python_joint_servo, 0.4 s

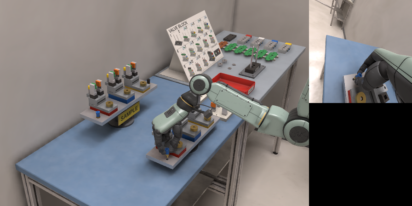R joints 6 2 106 24 -80 -40, 552 45 955, -1 0 -100, 81 59 -1, 0, tips 21 43 148, 22 70 150, 8 54 76, -13 51 67. Torso joints 805. Base. Camera 228 1074 1763, 29 -82 -50, -94 -34 0
arm.servo_j([0.109, 0.034, 1.855, 0.418, -1.402, -0.702])
arm.gripper.move(0.000)
arm.move_thumb(0.021, 0.043, 0.148)
arm.move_index(0.022, 0.070, 0.150)
arm.move_middle(0.008, 0.054, 0.076)
arm.move_ring(-0.013, 0.051, 0.067)
torso.move(0.805)
base.move(0.000, 0.000, 0.000)

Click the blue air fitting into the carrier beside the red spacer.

arm.servo_j([0.111, 0.031, 1.852, 0.421, -1.394, -0.706])
arm.move_thumb(0.023, 0.058, 0.143)
arm.move_index(0.024, 0.055, 0.145)
arm.move_middle(0.008, 0.053, 0.077)
arm.move_ring(-0.013, 0.051, 0.068)
